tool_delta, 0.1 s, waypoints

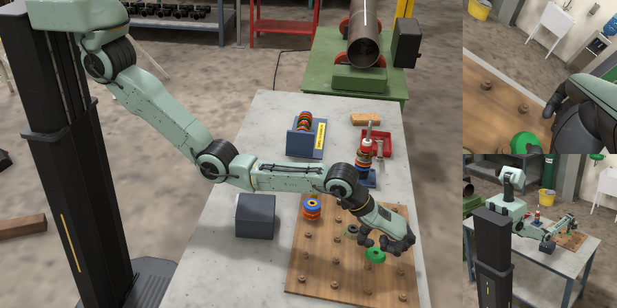R 390 863 806, 5 100 1, 96 -5 -28, 29, tips 22 23 129, 22 90 131, 8 52 90, -14 48 80. Base. Camera 894, -1 56 83, 100 2 0

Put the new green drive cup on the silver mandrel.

R497490501501500506501t500500500i500500500m500500500r500500499
